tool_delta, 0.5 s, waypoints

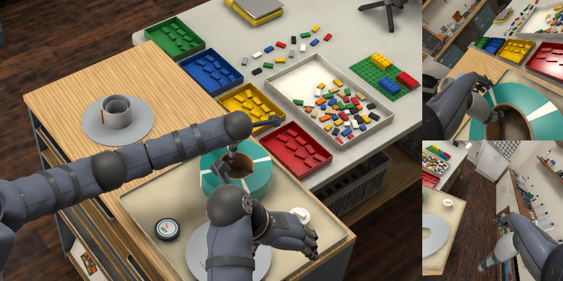R 145 1052 683, 0 100 0, 95 0 30, 96, tips 15 -12 123, 21 106 124, 4 106 125, -13 107 122, -28 104 102. L 73 1305 1157, 0 100 0, 27 0 -96, 62, tips 15 -10 125, 21 -87 126, 4 -89 125, -12 -88 121, -27 -88 109. Camera 2218, 2 74 67, 100 -3 0

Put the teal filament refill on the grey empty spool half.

R500500500 L500500505500500500494t499499499i500505499m500506500r500505500l499502500
